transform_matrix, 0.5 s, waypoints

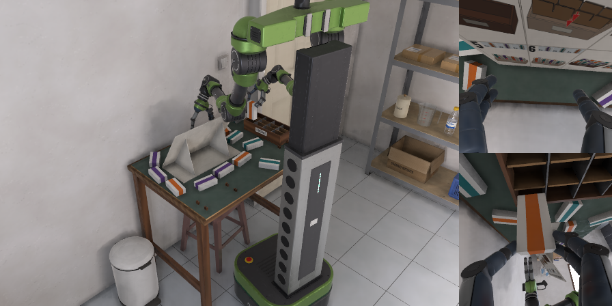R 604 -219 993, -15 66 -73, -98 -19 2, 49, tips 0 -32 144, 12 33 146, -12 33 146. L 596 148 977, 4 -2 -100, -12 99 -2, 120, tips 0 69 145, 12 -68 147, -12 -68 147. Base. Camera -1218 1221 2168, 68 -48 -55, -57 -82 0
right matrix: 0.124 -0.982 -0.146 0.604 -0.724 -0.190 0.663 -0.219 -0.679 0.023 -0.734 0.993; gripper: 0.049; thumb: 0.000 -0.032 0.144; index: 0.012 0.033 0.146; middle: -0.012 0.033 0.146
left matrix: -0.992 -0.118 0.037 0.596 -0.119 0.993 -0.016 0.148 -0.035 -0.020 -0.999 0.977; gripper: 0.120; thumb: 0.000 0.069 0.145; index: 0.012 -0.068 0.147; middle: -0.012 -0.068 0.147
base: 0.000 0.000 0.000

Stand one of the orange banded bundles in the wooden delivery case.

right matrix: 0.124 -0.981 -0.146 0.605 -0.702 -0.191 0.686 -0.217 -0.701 0.018 -0.713 0.981; gripper: 0.034; thumb: 0.000 -0.006 0.137; index: 0.012 0.009 0.140; middle: -0.012 0.010 0.140
left matrix: -0.993 -0.114 0.040 0.595 -0.115 0.993 -0.021 0.149 -0.037 -0.026 -0.999 0.978; gripper: 0.121; thumb: 0.000 0.070 0.145; middle: -0.012 -0.069 0.147
base: 0.000 -0.001 0.000
